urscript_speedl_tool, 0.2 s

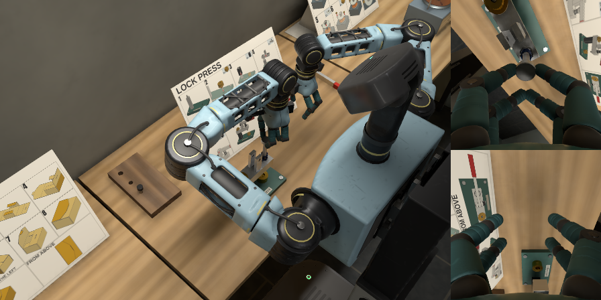R 229 1013 998, 0 100 0, 74 0 -68, 56, tips 19 -36 131, 19 36 131, -19 35 131, -19 -36 131. L 128 954 819, 0 100 -1, -29 1 96, 19, tips 19 18 130, 19 -18 131, -19 -5 126, -19 6 126. Base. Camera 1156, 0 78 63, 100 0 0

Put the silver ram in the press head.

speedl(in_tool([0.000, 0.000, 0.000, 0.00, 0.00, 0.00]), a=5) # right
rq_move(127) # right
set_thumb([0.000, 0.000, 0.000]) # right
set_index([0.000, 0.000, 0.000]) # right
set_middle([0.000, 0.000, 0.000]) # right
set_ring([0.000, 0.000, 0.000]) # right
speedl(in_tool([-0.001, 0.001, 0.019, 0.00, 0.00, 0.00]), a=5) # left
rq_move(245) # left
set_thumb([0.000, 0.000, 0.000]) # left
set_index([0.000, 0.000, 0.000]) # left
set_middle([0.000, 0.000, 0.000]) # left
set_ring([0.000, 0.000, 0.000]) # left
set_base([0.000, 0.000, 0.00])
